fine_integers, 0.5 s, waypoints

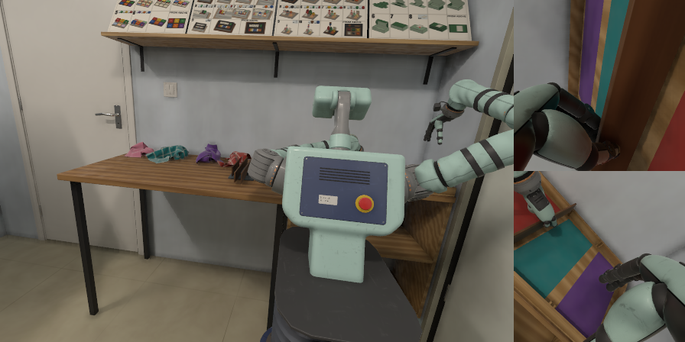R 411 -396 1047, 0 0 -100, 100 0 0, 81, tips 13 -10 103, 18 89 104, 3 89 105. L 666 -229 851, 61 -6 -79, 2 100 -6, 1, tips 13 -31 104, 18 -45 105, 4 -45 105. Base. Camera -661 153 1158, 96 12 -27, 14 -99 6
41124,-39638,104737,-22201,-22178,-12,8060,1261,-1024,10333,1784,8896,10429,338,8945,10527,66601,-22901,85096,-61,24840,-830,122,1334,-3133,10430,1768,-4484,10538,444,-4545,10486,0,0,0

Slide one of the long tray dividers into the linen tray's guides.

41147,-39660,104722,-22211,-22187,-10,8060,1259,-1023,10334,1784,8896,10429,338,8944,10527,66704,-22885,84203,-48,24765,-813,0,1518,-4538,9921,1678,-3560,10115,344,-4145,10386,0,-5,0
